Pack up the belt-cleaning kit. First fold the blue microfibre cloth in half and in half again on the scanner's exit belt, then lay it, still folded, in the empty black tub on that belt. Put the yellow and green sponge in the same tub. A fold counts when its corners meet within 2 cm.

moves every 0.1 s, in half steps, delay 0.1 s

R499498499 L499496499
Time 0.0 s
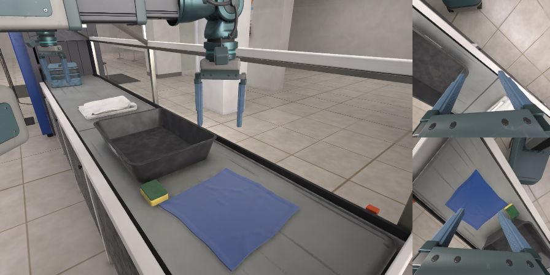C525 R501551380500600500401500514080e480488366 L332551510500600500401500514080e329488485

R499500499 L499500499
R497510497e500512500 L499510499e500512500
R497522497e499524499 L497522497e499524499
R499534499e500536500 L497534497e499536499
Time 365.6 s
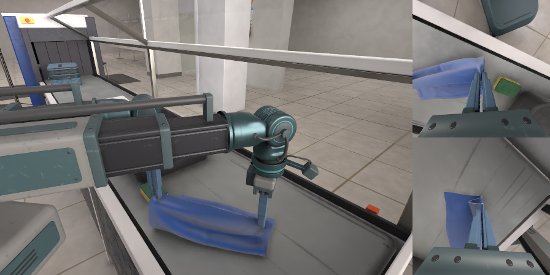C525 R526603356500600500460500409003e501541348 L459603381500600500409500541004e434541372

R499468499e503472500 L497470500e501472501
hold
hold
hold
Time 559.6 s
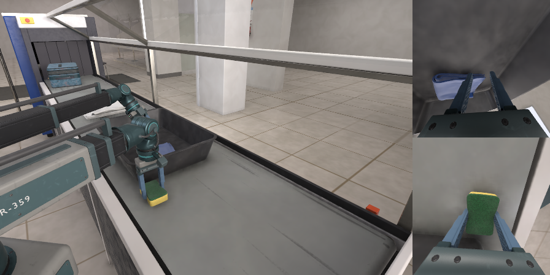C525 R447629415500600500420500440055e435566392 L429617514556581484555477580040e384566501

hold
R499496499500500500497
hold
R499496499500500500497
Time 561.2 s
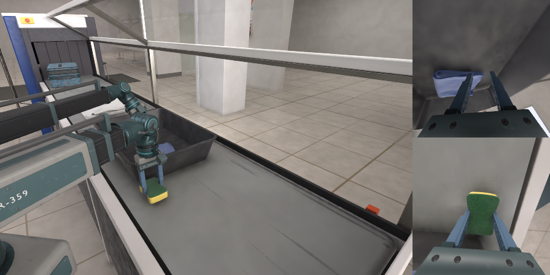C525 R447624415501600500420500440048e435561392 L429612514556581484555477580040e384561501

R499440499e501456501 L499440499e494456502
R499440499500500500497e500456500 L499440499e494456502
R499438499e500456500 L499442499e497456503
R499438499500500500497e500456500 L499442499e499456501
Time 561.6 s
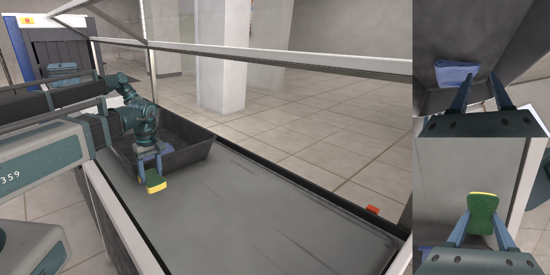C525 R447614415500600500420500440046e435551393 L429601514558580484555477580040e383551501

R499440499e500456500 L499446499e500456500
R499440499500500500497e500456500 L499446499e501456501
R499438499e500456500 L499444499e500456500
R499440499500500500497e500456500 L499444499e499456501
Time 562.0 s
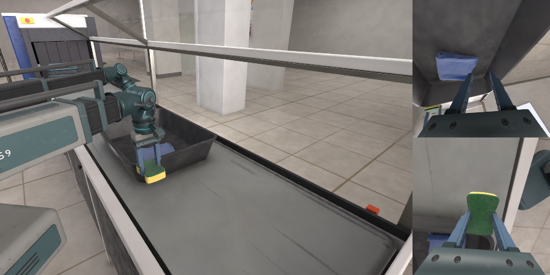C525 R447604415500600500420500440045e435541393 L429591514558580484555477580040e383541501

R499440499e500456500 L499444499e499456501
R499444499500500500497e500456500 L499450499e503456500
R499456499e499458499 L499460499e507458499
R499472499501500499497e499476499 L500476497e506476500
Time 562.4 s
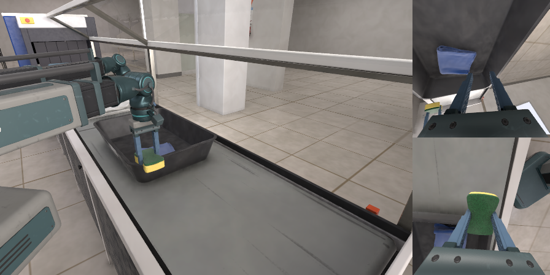C525 R447594415500600499420500440044e435531393 L429582514557581484555477580040e384531501

hold
R499498499500500500497
hold
R499496499500500500497
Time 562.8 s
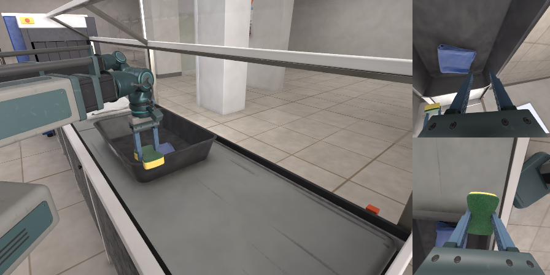C525 R447593415500600500420500440043e435530393 L429582514556581484555477580040e384530500

hold
R497496521500502500500
R496496559500504500500
R497496591500506500500
R497496599500506500500
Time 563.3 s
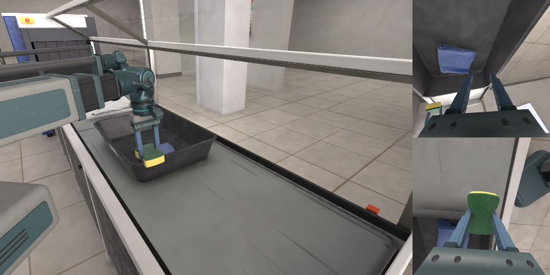C525 R447593424500600500419500441043e435530403 L429581514556581484555477580040e384530500

R495496597500506500500 L499496499
R495496597503506500500
R495496597503504500500
R495496597500504500500
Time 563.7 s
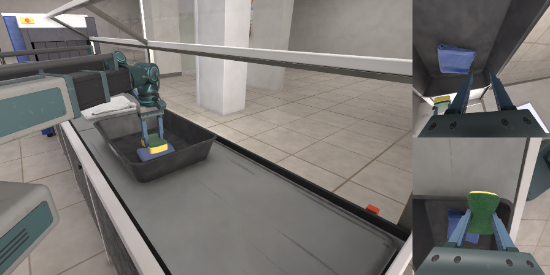C525 R446593443500600500417500444043e436530419 L429582514556581484555477580040e384530500

R495496597500506500500
R495496597503506500500
R495496597503506500500
R495496597500506500500
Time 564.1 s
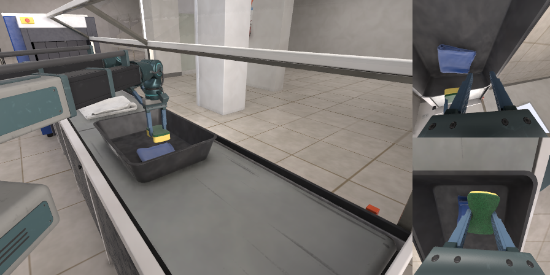C525 R445593464500600500415500448043e437530440 L429582514556581484555477580040e384530500

R495496597500506500500
R495496597500506500500
R496496583
R497496564501502499500
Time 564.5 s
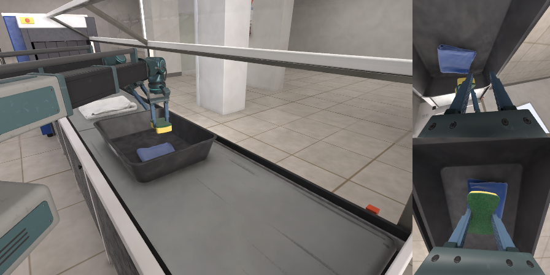C525 R445593488500600499412500452043e438530466 L429582514556581484555477580040e384530500

R496494538503502500500
hold
hold
R500494497
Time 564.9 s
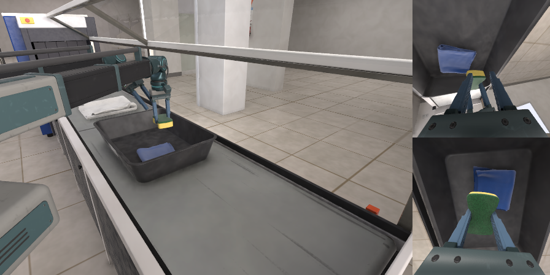C525 R444593495500600500412500453043e438530470 L429582514556581484555477580040e384530500

hold
R499498499 L499498499
R499508499e500514503 L499508499e501514501
R499524499e498528504 L499524499e501528501
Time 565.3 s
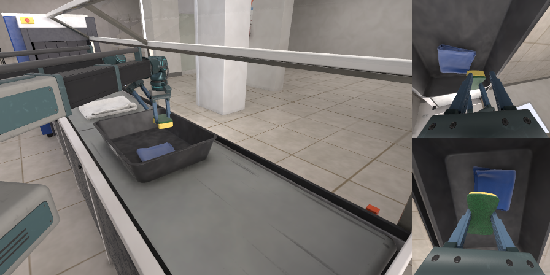C525 R444594495500600500412500453043e438530470 L429582514556581484555477580040e384530500

R499540499e500540503 L499540499e503540500
R499550499e500544503 L499550499e506544500
R499554499e500546503 L499554499e508546501
R499554499e500544503 L499552499e506544500
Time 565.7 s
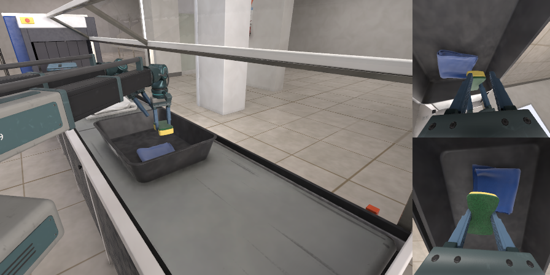C525 R444603495500600500412500453043e438538470 L429591514555582485556478580040e384538500

R499554499e500544503 L499550499e503544500
R499554499e500544503 L499548499e501544501
R499554499e500544503 L499548499e501544501
R499552499e500544503 L499546499e500544503
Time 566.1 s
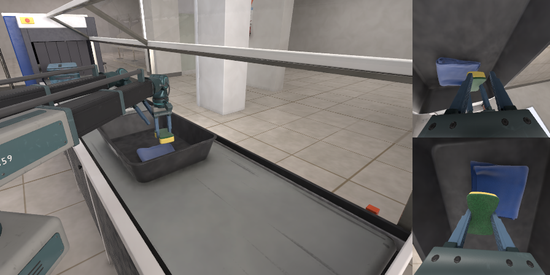C525 R444613495500600500412500453043e438548470 L429602514555582485556478580040e385548500

R499550499e500544503 L499544499e499544501
R499540499e500544503 L499536499e494544502
R499526499e500530503 L499522499e494530502
hold
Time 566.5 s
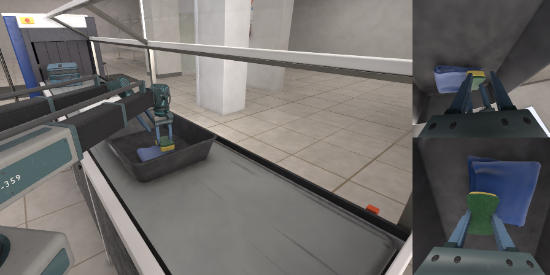C525 R444622495500600500412500453043e438558470 L429611514556581484555477580040e384558500

hold
hold
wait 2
R499500499 L499500499
R499504499 L499504499
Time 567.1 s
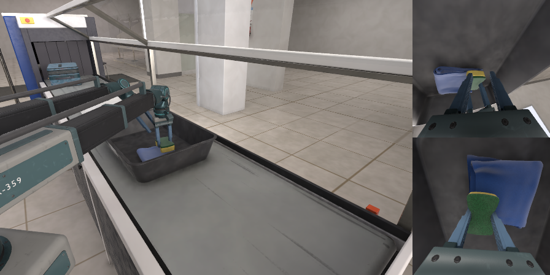C525 R444623495500600500412500453043e438560470 L429611514556581484555477580040e384560500

hold
L499498499
hold
hold
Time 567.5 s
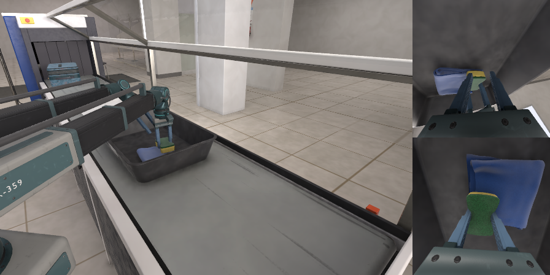C525 R444624495500600500412500453043e438561470 L429612514556581484555477580040e384561500

R499496499500500500533
hold
hold
hold
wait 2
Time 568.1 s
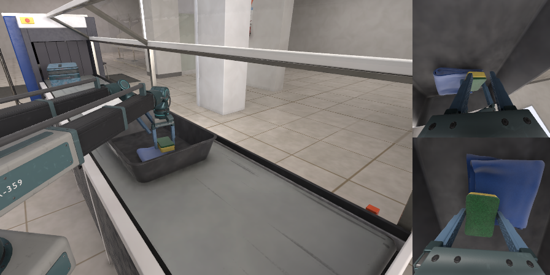C525 R444624495500600500412500453076e438561470 L429612514556581484555477580040e384561500

hold
hold
R500494500 L499494499
R500486500e500490503 L499486499e501490501
R500472497e500476503 L499472499e501476501
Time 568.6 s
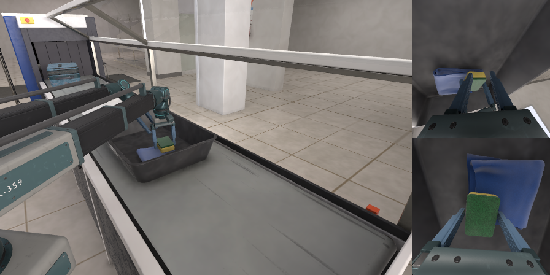C525 R444624495500600500412500453076e438561470 L429612514556581484555477580040e384561500

R499456496e499464501 L499456499e499464501
R499444499e500456503 L499444499e497456503
R499434499e498454504 L499436499e493454504
R499436499e500456503 L499438499e494456502
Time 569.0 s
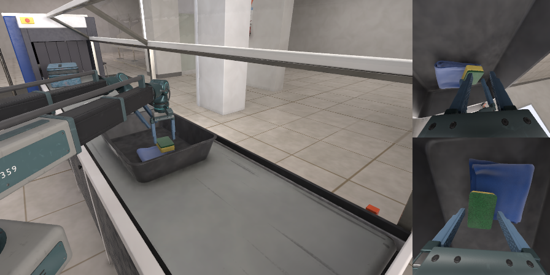C525 R444615495500600500412500453076e438554470 L429603514557581484555477580040e384554501

R499438499e500456503 L499444499e499456501
R499438499e500456503 L499444499e501456501
R499438499e500456503 L499444499e501456501
R499436499e500456503 L499442499e499456501
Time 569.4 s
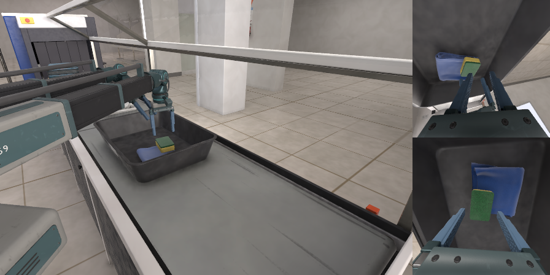C525 R444605495500600500412500453076e438544470 L429593514558580484555477580040e383544501

R499438499e500456503 L499444499e499456501
R499438499e500456503 L499444499e501456501
R499442499e500456503 L500448497e503456500
R499454499e500460503 L500460497e507460499
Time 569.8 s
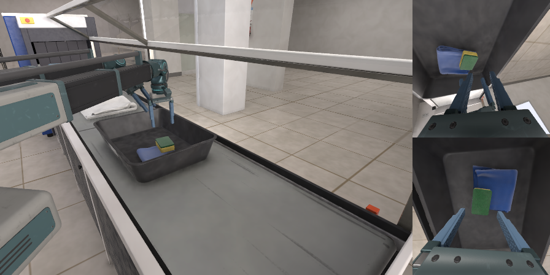C525 R444595495500600500412500453076e438534470 L429583514558580484555477580040e383534501

R499472499e500478503 L499476499e506478500
hold
hold
hold
